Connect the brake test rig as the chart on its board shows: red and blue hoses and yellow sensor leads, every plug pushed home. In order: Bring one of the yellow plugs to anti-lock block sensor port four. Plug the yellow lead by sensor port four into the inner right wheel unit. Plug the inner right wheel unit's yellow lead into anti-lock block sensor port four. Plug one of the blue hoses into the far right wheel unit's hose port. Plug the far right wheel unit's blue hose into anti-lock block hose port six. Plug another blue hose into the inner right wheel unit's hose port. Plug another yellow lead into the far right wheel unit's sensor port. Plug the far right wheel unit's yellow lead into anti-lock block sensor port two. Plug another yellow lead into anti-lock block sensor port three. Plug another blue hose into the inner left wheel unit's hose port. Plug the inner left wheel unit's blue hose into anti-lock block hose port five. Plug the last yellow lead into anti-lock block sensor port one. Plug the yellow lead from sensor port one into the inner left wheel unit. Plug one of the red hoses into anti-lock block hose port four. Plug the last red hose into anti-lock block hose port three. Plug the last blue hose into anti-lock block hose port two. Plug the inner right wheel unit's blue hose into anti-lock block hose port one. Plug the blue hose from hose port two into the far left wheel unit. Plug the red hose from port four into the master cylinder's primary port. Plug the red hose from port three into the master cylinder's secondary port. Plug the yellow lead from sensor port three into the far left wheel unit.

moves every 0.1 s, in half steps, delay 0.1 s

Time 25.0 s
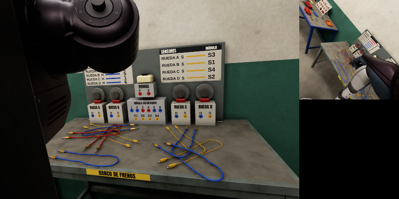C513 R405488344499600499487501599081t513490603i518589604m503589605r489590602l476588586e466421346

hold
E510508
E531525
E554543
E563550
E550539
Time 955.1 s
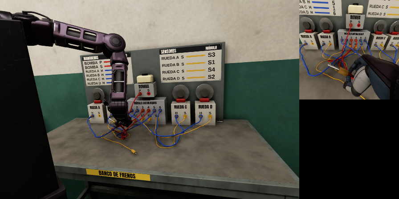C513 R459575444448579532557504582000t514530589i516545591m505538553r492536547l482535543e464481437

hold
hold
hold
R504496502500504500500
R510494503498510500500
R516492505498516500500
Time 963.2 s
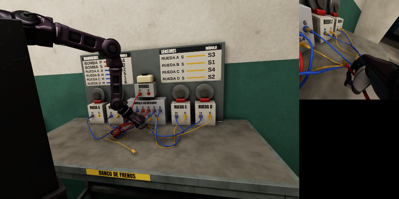C513 R484589465507593535597502475000t514535590i516542592m505538553r492536547l482535543e455482453

R493530489498498498500e495534488
R493528491t502508496i502492494e493532491
R493526493500498498500t502509495i502490493e492530495
R494520495500498498500t503511494i503489492e492526497
R494514497t503512493i503488491
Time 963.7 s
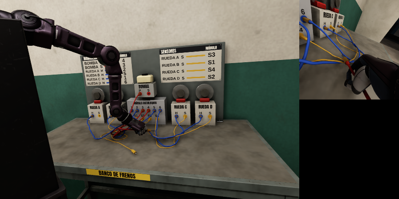C513 R483597463508594534597501476000t513535590i516542592m505538553r492536547l482535543e454490450

R496506498t503513492i503487490
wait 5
R498498500
hold
hold
hold
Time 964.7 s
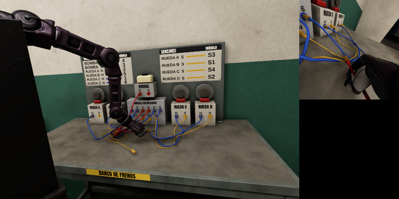C513 R483598462508594534597500476000t513535590i516542592m505538553r492536547l482535543e453492450

R494498497500502500500
R490498495498504500500
R487498493498506500500
R485498493500508500500
R485498491500506498500
R487500491500506498500
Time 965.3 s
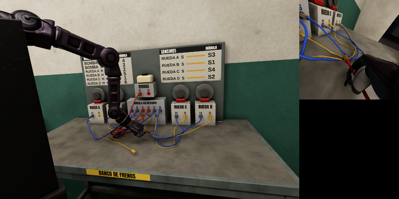C513 R481598461509594533596501473000t513535590i516542592m505538553r492536547l482535543e453492451

R487500491498506500500
R487500493498508500500
R488500495500508500500
R488502495500506500500
R487502493500506500500
